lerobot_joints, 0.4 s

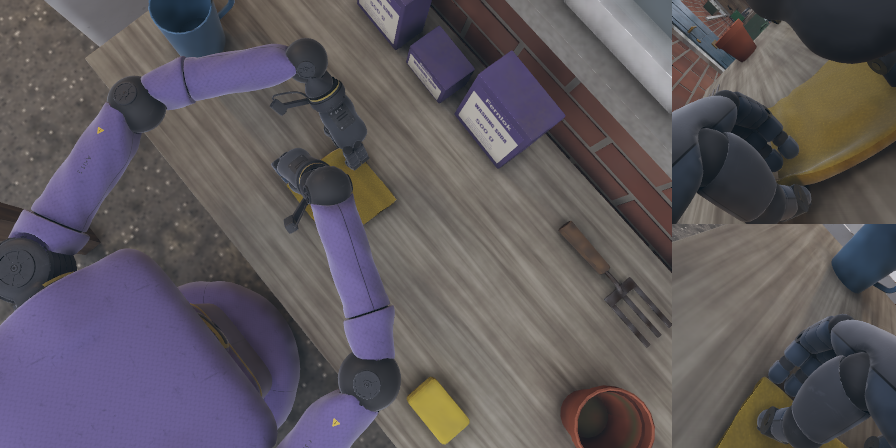R joints 113 -3 -93 65 111 -62 -25, 546 131 25, 0 -10 -99, 0 99 -10, 23, tips 16 21 106, 26 60 107, 7 60 107. L joints 104 27 -84 59 128 -71 -64, 656 117 24, 0 -18 -98, 1 98 -18, 24, tips 17 -20 105, 26 -60 106, 7 -60 106. Torso joints 177. Camera 472 -88 1041, 8 11 -99, 77 -64 -1
{"right_j1.pos": 112.8, "right_j2.pos": -3.4, "right_j3.pos": -92.8, "right_j4.pos": 65.2, "right_j5.pos": 110.8, "right_j6.pos": -61.5, "right_j7.pos": -24.6, "right_grip.pos": 28, "right_thumb_x.pos": 16.4, "right_thumb_y.pos": 21.3, "right_thumb_z.pos": 105.8, "right_index_x.pos": 26.3, "right_index_y.pos": 59.7, "right_index_z.pos": 106.7, "right_middle_x.pos": 7.2, "right_middle_y.pos": 59.7, "right_middle_z.pos": 106.7, "left_j1.pos": 103.8, "left_j2.pos": 27.1, "left_j3.pos": -84.0, "left_j4.pos": 59.1, "left_j5.pos": 127.7, "left_j6.pos": -70.5, "left_j7.pos": -64.4, "left_grip.pos": 29, "left_thumb_x.pos": 16.8, "left_thumb_y.pos": -20.4, "left_thumb_z.pos": 105.3, "left_index_x.pos": 26.3, "left_index_y.pos": -60.1, "left_index_z.pos": 106.0, "left_middle_x.pos": 7.2, "left_middle_y.pos": -60.2, "left_middle_z.pos": 106.0, "t1.pos": 176.9}

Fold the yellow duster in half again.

{"right_j1.pos": 111.9, "right_j2.pos": -3.4, "right_j3.pos": -92.1, "right_j4.pos": 65.2, "right_j5.pos": 110.6, "right_j6.pos": -60.0, "right_j7.pos": -24.9, "right_grip.pos": 44, "right_thumb_x.pos": 16.4, "right_thumb_y.pos": 14.2, "right_thumb_z.pos": 105.9, "right_index_x.pos": 26.3, "right_index_y.pos": 66.5, "right_index_z.pos": 106.8, "right_middle_x.pos": 7.2, "right_middle_y.pos": 66.5, "right_middle_z.pos": 106.8, "left_j1.pos": 105.1, "left_j2.pos": 27.3, "left_j3.pos": -85.0, "left_j4.pos": 59.1, "left_j5.pos": 126.2, "left_j6.pos": -72.0, "left_j7.pos": -63.4, "left_grip.pos": 44, "left_thumb_x.pos": 16.8, "left_thumb_y.pos": -13.2, "left_thumb_z.pos": 105.3, "left_index_x.pos": 26.3, "left_index_y.pos": -67.1, "left_index_z.pos": 106.1, "left_middle_x.pos": 7.2, "left_middle_y.pos": -67.1, "left_middle_z.pos": 106.1, "t1.pos": 176.9}
